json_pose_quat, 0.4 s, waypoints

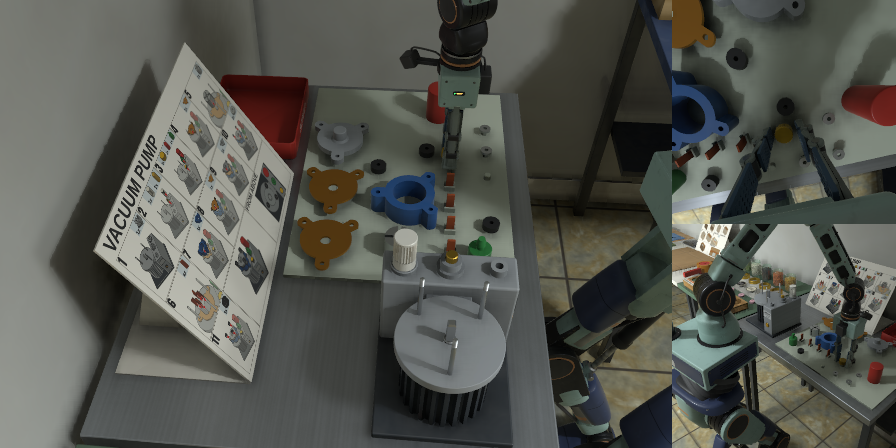R 341 -305 37, 0 1 -100, -18 -98 -1, 40. Base. Camera 602 641 873, -4 -68 -73, -100 9 -2
{"arm": {"position": [0.341, -0.305, 0.037], "rotation": [0.003, -0.996, 0.091, 0.000], "gripper": 0.040}, "base": [0.000, 0.000, 0.000]}

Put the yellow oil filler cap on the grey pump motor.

{"arm": {"position": [0.341, -0.304, 0.037], "gripper": 0.000}}
